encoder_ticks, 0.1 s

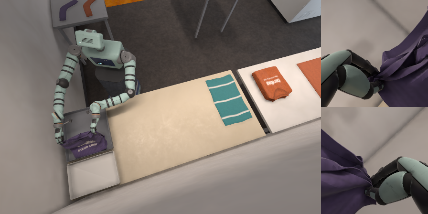R joints 88 28 -46 35 52 -25 26, 847 -144 212, 60 13 -79, 77 18 62, 0, tips 15 36 103, 17 49 106, 4 48 106. L joints 82 32 -55 78 27 -84 98, 741 82 212, 61 9 -79, -78 -12 -62, 3, tips 13 -35 103, 18 -50 106, 5 -49 106. Torso joints 193. Base. Camera 902 592 1430, -34 -2 -94, -13 99 3
3046,2372,1526,2444,2635,1763,2340,0,15,36,103,17,49,106,4,48,106,2984,2409,1424,2934,2360,1094,3162,3,13,-35,103,18,-50,106,5,-49,106,193,0,0,2048

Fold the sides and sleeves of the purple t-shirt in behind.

3012,2396,1537,2515,2579,1739,2406,0,17,64,86,16,24,93,4,36,99,2971,2405,1425,2952,2354,1076,3175,0,18,-64,86,16,-26,94,4,-36,99,193,0,0,2048
